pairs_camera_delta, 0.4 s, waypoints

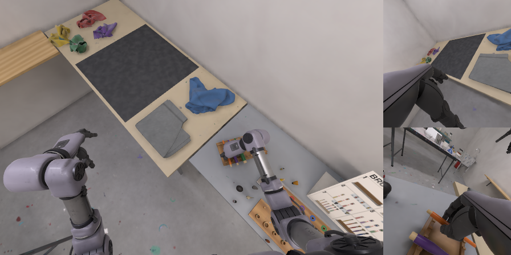R 201 159 850, 1 40 92, -97 23 -10, 7, tips 15 36 124, 22 59 125, 5 59 125, -11 38 58, -28 40 51. L -368 82 575, 0 38 93, 23 90 -37, 96, tips 15 12 123, 26 -105 124, 5 -106 125, -16 -106 122, -40 -102 103. Base. Head -14 68. Camera 1685, 0 -38 -93

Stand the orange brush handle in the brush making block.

R: position x=+28 y=+27 z=-13 grip=-7 thumb thumb_x=+2 thumb_y=+18 thumb_z=-7 index index_x=-1 index_y=-10 index_z=-4 middle middle_x=+0 middle_y=-8 middle_z=-4 ring ring_x=+0 ring_y=+0 ring_z=+0 little little_x=+0 little_y=+0 little_z=+0
